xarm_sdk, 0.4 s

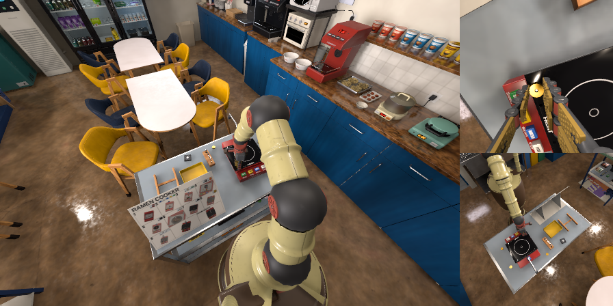R 576 -79 102, 0 0 -100, 98 -20 0, 24. Base. Head -19 53. Camera 49 165 1013, 57 -20 -80, -33 -95 0
arm.set_servo_cartesian([576.4, -78.5, 102.3, -179.9, 0.2, 78.6])
arm.set_gripper_position(154)
base.move(0.0, 0.0, 0.0)
head.move(-19.0, 52.9)

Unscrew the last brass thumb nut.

arm.set_servo_cartesian([575.4, -77.2, 102.6, -179.9, 0.2, 133.7])
arm.set_gripper_position(99)
